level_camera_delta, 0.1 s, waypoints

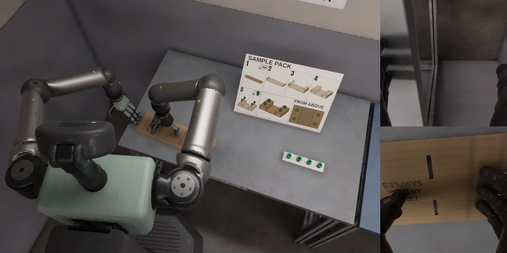R -188 1328 708, -1 100 0, -91 -1 41, 85, tips 0 -56 145, 23 49 146, 0 47 146, -23 48 146. L -405 1332 807, 0 100 0, -91 0 42, 126, tips 0 76 145, 23 -74 146, 0 -74 146, -23 -74 146. Base. Camera 1348, -5 88 48, 100 5 0

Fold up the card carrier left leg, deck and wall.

R499511499499501499502t500505501i500504501m500507501r500507501 L508501497499501500500i500500500m500500500r500500500 B500500500
